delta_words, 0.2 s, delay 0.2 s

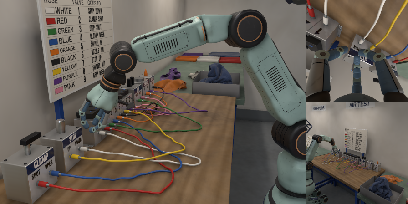R -202 335 813, -46 88 13, -27 0 -96, 21, tips 0 -33 146, 11 6 146, -8 5 147. Base. Camera 461, 0 30 95, 100 1 0

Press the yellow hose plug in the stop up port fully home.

R left 25 down 36 near 68 tipleft 2 open 1t500500500i500500500m500500500 B500500500
